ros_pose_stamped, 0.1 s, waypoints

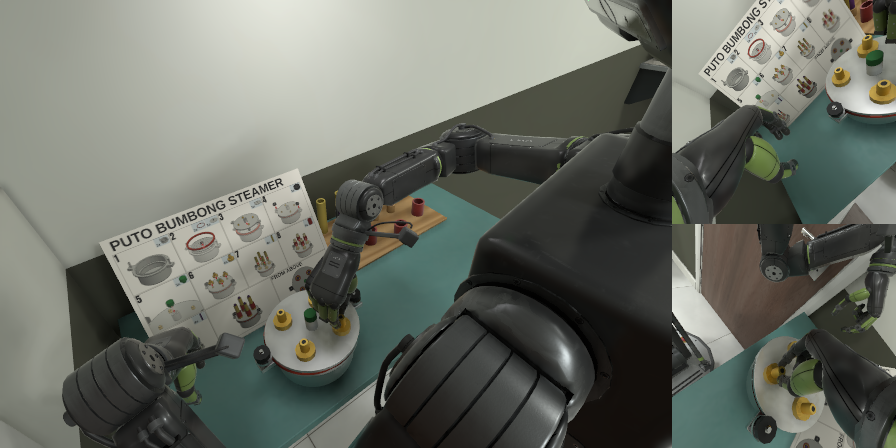R 317 116 941, 0 0 -100, -28 96 0, 0, tips 9 37 124, 17 60 126, 6 45 69, -10 41 62, -22 41 56. L 369 369 972, 0 0 -100, -93 36 0, 41, tips 15 -19 124, 23 -75 125, 6 -75 125, -10 -40 66, -22 -39 60. Base. Camera 11 356 1470, 61 -49 -62, -66 -75 -6
right_pose: {position: {x: 0.3172, y: 0.1165, z: 0.9413}, orientation: {x: -0.139, y: 0.990, z: 0.000, w: 0.001}}
right_gripper: {position: 0.0002}
right_thumb: {thumb_x: 0.0085, thumb_y: 0.0373, thumb_z: 0.1239}
right_index: {index_x: 0.0166, index_y: 0.0600, index_z: 0.1257}
right_middle: {middle_x: 0.0062, middle_y: 0.0449, middle_z: 0.0693}
right_ring: {ring_x: -0.0097, ring_y: 0.0413, ring_z: 0.0624}
right_little: {little_x: -0.0215, little_y: 0.0406, little_z: 0.0563}
left_pose: {position: {x: 0.3688, y: 0.3693, z: 0.9719}, orientation: {x: -0.568, y: 0.823, z: 0.000, w: 0.001}}
left_gripper: {position: 0.0406}
left_thumb: {thumb_x: 0.0151, thumb_y: -0.0193, thumb_z: 0.1240}
left_index: {index_x: 0.0234, index_y: -0.0747, index_z: 0.1253}
left_middle: {middle_x: 0.0065, middle_y: -0.0750, middle_z: 0.1250}
left_ring: {ring_x: -0.0097, ring_y: -0.0400, ring_z: 0.0665}
left_little: {little_x: -0.0215, little_y: -0.0394, little_z: 0.0600}
base: {forward: 0.0000, left: 0.0000, turn_left: 0.000}

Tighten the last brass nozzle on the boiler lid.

right_pose: {position: {x: 0.3181, y: 0.1158, z: 0.9413}, orientation: {x: -0.138, y: 0.990, z: 0.000, w: 0.000}}
right_gripper: {position: 0.0100}
right_thumb: {thumb_x: 0.0168, thumb_y: 0.0287, thumb_z: 0.1250}
right_index: {index_x: 0.0148, index_y: 0.0655, index_z: 0.1257}
right_middle: {middle_x: 0.0062, middle_y: 0.0449, middle_z: 0.0684}
right_ring: {ring_x: -0.0097, ring_y: 0.0413, ring_z: 0.0625}
right_little: {little_x: -0.0214, little_y: 0.0406, little_z: 0.0563}
left_pose: {position: {x: 0.3690, y: 0.3689, z: 0.9723}, orientation: {x: -0.572, y: 0.820, z: 0.001, w: 0.002}}
left_gripper: {position: 0.0399}
left_thumb: {thumb_x: 0.0152, thumb_y: -0.0191, thumb_z: 0.1241}
left_index: {index_x: 0.0234, index_y: -0.0739, index_z: 0.1248}
left_middle: {middle_x: 0.0060, middle_y: -0.0750, middle_z: 0.1251}
left_ring: {ring_x: -0.0098, ring_y: -0.0402, ring_z: 0.0652}
left_little: {little_x: -0.0214, little_y: -0.0389, little_z: 0.0597}
base: {forward: 0.0004, left: 0.0005, turn_left: 0.000}
